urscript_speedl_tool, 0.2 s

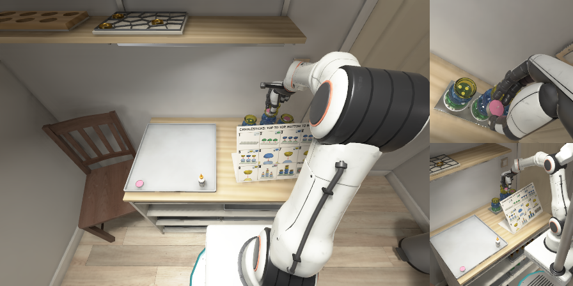R 282 563 684, 0 100 1, 11 -1 99, 31, tips 22 39 177, 34 92 179, 9 90 178, -14 60 83, -30 58 76. Base. Head 0 50. Camera 828, 0 77 64, 100 0 0

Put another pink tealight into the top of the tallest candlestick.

speedl(in_tool([-0.077, 0.020, -0.007, 0.01, 0.00, -0.49]), a=5)
rq_move(225)
set_thumb([0.000, 0.000, 0.000])
set_index([0.000, 0.000, 0.000])
set_middle([0.000, 0.000, 0.000])
set_ring([0.000, 0.000, 0.000])
set_little([0.000, 0.000, 0.000])
set_base([0.000, 0.000, 0.00])
set_head([0.00, 0.00])
